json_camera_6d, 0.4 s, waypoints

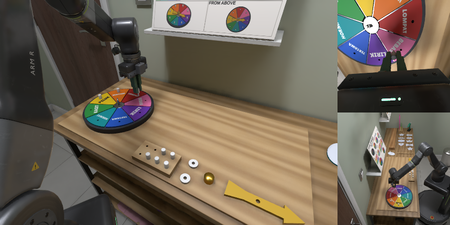R -130 -97 701, 5 80 60, 51 -53 67, 12. Base. Camera 444, -5 -79 -61
{"arm": {"position": [-0.130, -0.097, 0.701], "rotation": [-0.857, -0.275, 0.435, 0.512, -0.535, 0.672], "gripper": 0.012}, "base": [0.000, 0.000, 0.000]}

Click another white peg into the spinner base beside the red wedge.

{"arm": {"position": [-0.156, -0.130, 0.777], "rotation": [-0.858, -0.279, 0.432, 0.512, -0.540, 0.668], "gripper": 0.000}, "base": [0.000, 0.000, 0.000]}
